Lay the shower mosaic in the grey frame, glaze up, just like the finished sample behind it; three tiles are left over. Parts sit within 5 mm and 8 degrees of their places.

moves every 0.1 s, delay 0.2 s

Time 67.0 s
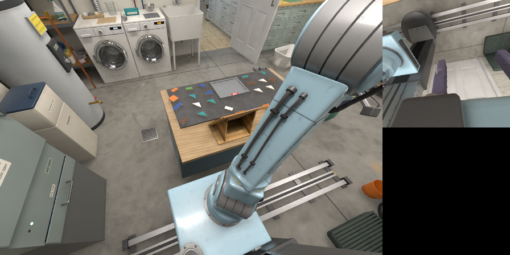C553 R617593334501600500594500533072e549519293

hold
R500497500
R500491500e500491500
R500483500e500482500
R500477500e500478500
R500475500e499479499
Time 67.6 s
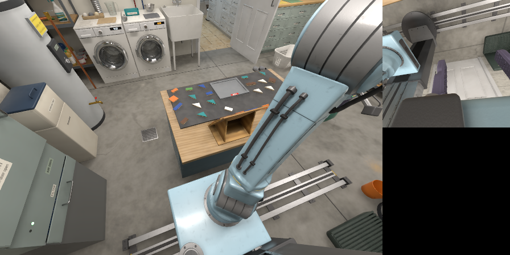C553 R617592334501600500594500533072e549519292

R500477500e500480499
R500480500e500480500
R500481500e500480501
R500482500e500480501
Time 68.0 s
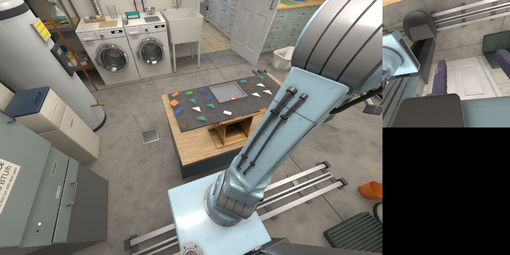C553 R617591334501600500594500533072e549519292

R500487500e501481502
hold
hold
hold
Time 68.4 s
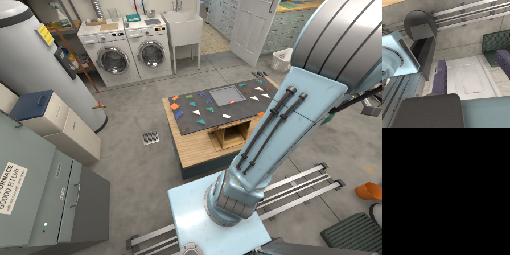C553 R617593334501600500594500533072e549520293

hold
hold
R499498513500495500500
R498496527500489500500
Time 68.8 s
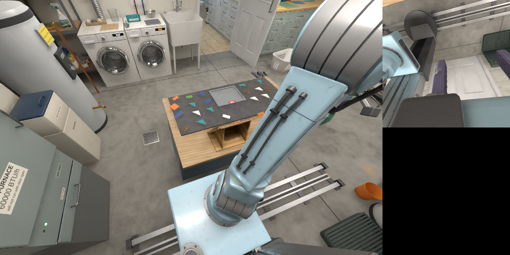C553 R617593334501600500594500533072e549519293

R497497541500483500500
R496498549500479500500
R495500555500476500500
R495502558500475500500
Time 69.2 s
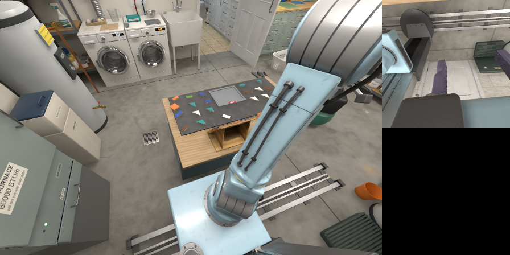C553 R616591350501600499584500555072e552522302

R495504559501475500500
R495506559501475500500
R496506558500475500500
R496507558500475500500
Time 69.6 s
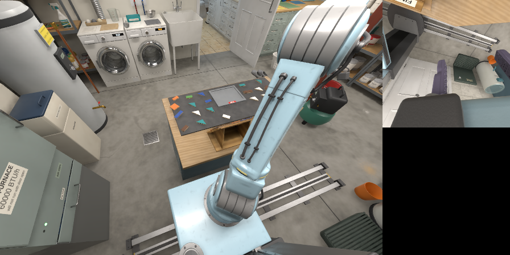C553 R613593376501600500557500582072e557530317

R496509555501477500500
R496509550501479500500
R497507539500484500500
R498505528500489500500
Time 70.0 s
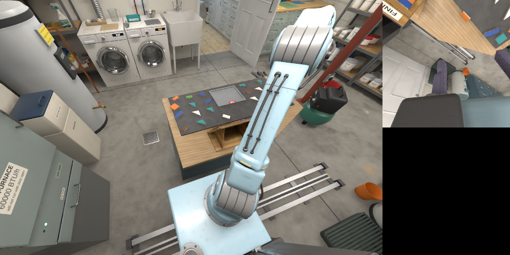C553 R611597400500600500525500597072e563542333

R499503514501494500500
R500501504
hold
R500499500500500500500
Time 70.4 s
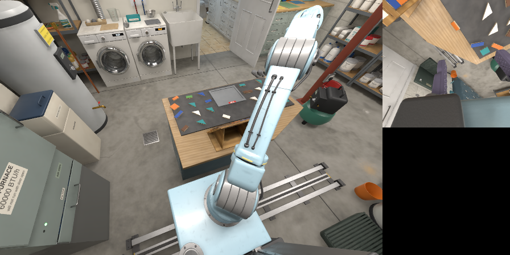C553 R611598407500600500514500599072e566548339

hold
hold
R489507500500497500463
R475515500501494500500
R461522500502491499500
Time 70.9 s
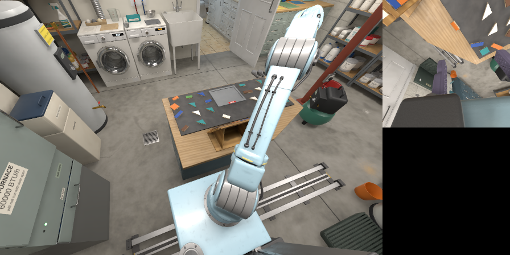C553 R609599407500600500512500599071e564547338

R454527500502488498500
R448530500502487498500
R445532500502487498500e471488493
R445532500502486498500
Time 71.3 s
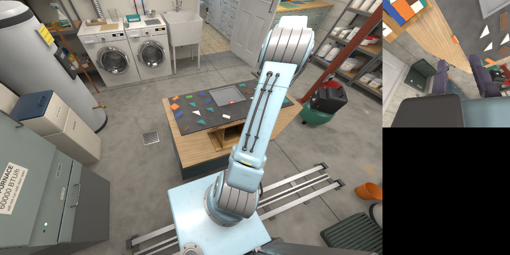C553 R590611408502600503496497600035e554540334

R446531500502486497500
R446532500502486497500
R445532500502486498500
R445532500502486498500
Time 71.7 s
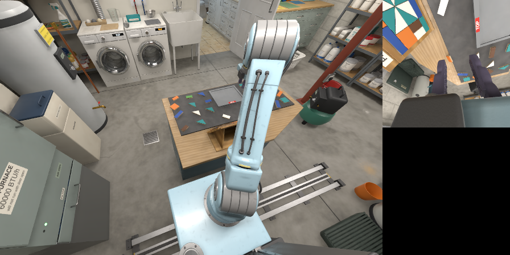C553 R565625408505600507474495596035e543537333

R445532500502487497500
R445532500502487497500
R445532501501486497500
R446532500501486497500e467512512
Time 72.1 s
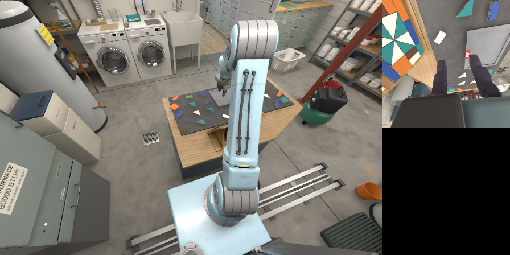C553 R541639407507599511455493589035e533539336

R445532500502487497500
R444532500502487496500
R446532501501486496500
R445532501501486496500
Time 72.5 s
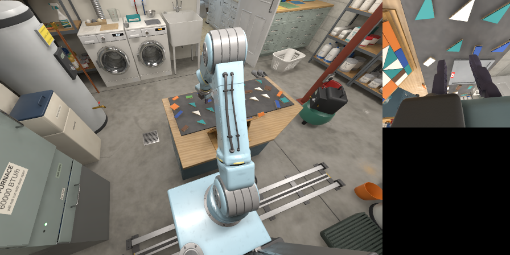C553 R517654407510598515437495577035e517546341

R446531500501487497500
R448529500501487497500
R454527500501489497500
R463521500501491497500
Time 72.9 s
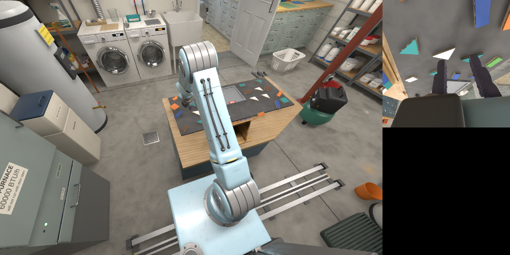C553 R493667407512598518422498563035e501556345

R474515500501493498500
R487508500
hold
hold
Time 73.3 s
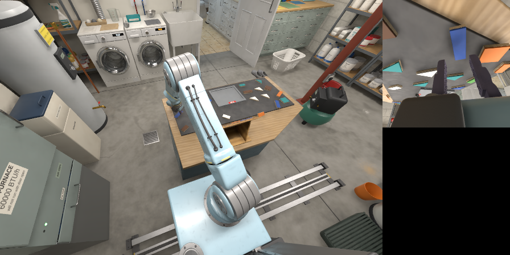C553 R481674407513597520416500554035e492563346

hold
hold
R500507504
R499514507
R499516507
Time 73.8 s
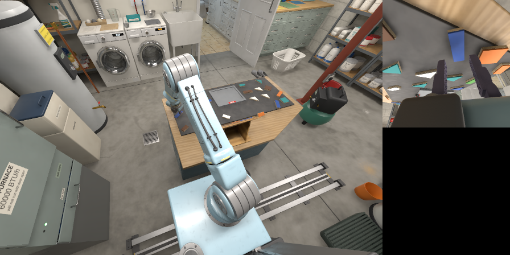C553 R481675408513597520416500555035e492564347

R499513505500501500500
R500512504
R501511503
R501506501
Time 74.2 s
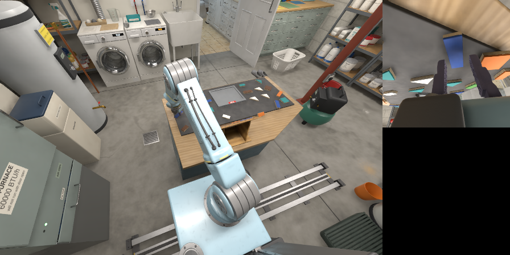C553 R480681410513597520417500555035e491569350

hold
R500501500
Re497501499
hold
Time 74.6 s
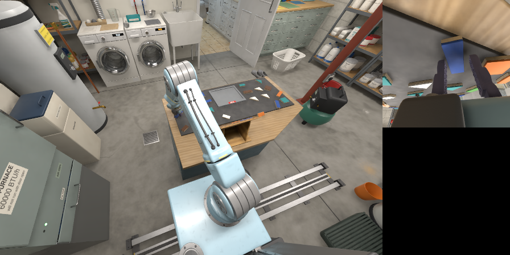C553 R481684411513597520417500555035e491571351

hold
R501500500500500500486
hold
hold
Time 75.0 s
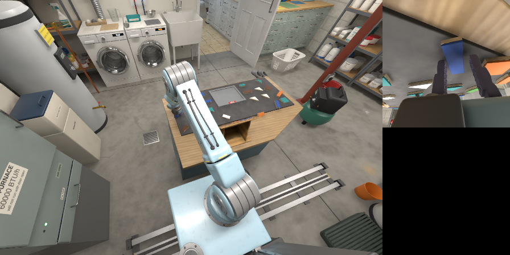C553 R481684411513597520417500555035e491571350

hold
R500500500500500500492
hold
R500498500
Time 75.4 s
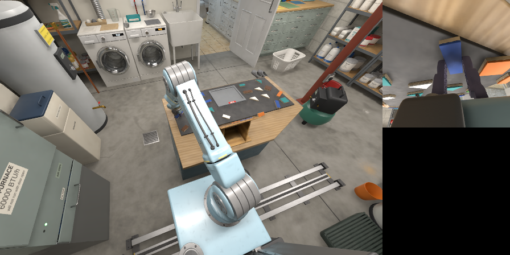C553 R481684411513597520417500555024e491571350

R499491498500500500504
R500485498
R510486502500502500500
R525491509499505500500
